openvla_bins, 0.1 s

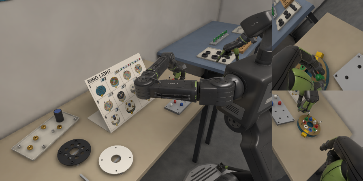R 568 -183 1291, 1 84 54, -98 -11 19, 72, tips 15 -12 123, 15 105 124, 7 44 75, -10 40 66, -21 39 60. L 266 -47 1294, 2 84 54, -75 37 -54, 8, tips 16 -35 124, 24 -57 125, 6 -59 125, -11 -42 56, -22 -42 51. Base. Camera 1614, -2 -83 -55

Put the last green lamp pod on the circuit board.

128 128 128 128 128 128 190 128 128 128 128 128 128 128 128 128 128 128 128 128 128 128 131 119 140 128 117 120 0 128 128 128 128 128 128 128 128 128 128 128 128 128 128 128 128 128 128
